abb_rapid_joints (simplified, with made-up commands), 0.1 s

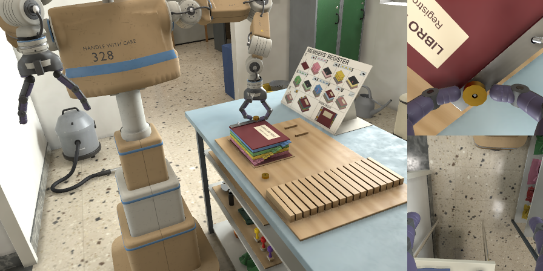R joints 126 7 -126 60 -85 45 44, 470 -217 394, 0 0 -100, 0 100 0, 126, tips 0 -74 146, 0 74 147. L joints 18 90 -56 121 -56 -19 163, 184 475 79, 0 0 -100, -67 -74 0, 30, tips 0 23 129, 0 -23 130. Torso joints 651. Base. Camera 1310 -108 679, -85 26 -46, 34 93 -10
T_ROB_R: MoveAbsJ [126.4,7.2,-125.7,60.3,-84.5,45.4,43.6], v10, fine, tool0;
T_ROB_R: g_MoveTo 126.1;
T_ROB_R: Set_thumb [0.0,-74.4,146.1];
T_ROB_R: Set_index [0.0,73.6,146.7];
T_ROB_L: MoveAbsJ [18.0,89.8,-55.5,120.8,-56.2,-18.6,163.2], v10, fine, tool0;
T_ROB_L: g_MoveTo 29.7;
T_ROB_L: Set_thumb [0.0,23.4,129.4];
T_ROB_L: Set_index [0.0,-22.9,130.4];
Set_torso [650.8];
Set_base [0.0,0.0,0.0];

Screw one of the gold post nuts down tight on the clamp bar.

T_ROB_L: MoveAbsJ [18.0,89.8,-55.5,120.8,-56.2,-18.6,163.1], v10, fine, tool0;
T_ROB_L: g_MoveTo 19.5;
T_ROB_L: Set_thumb [0.0,17.4,129.4];
T_ROB_L: Set_index [0.0,-17.9,130.4];
Set_base [-0.1,0.0,0.0];
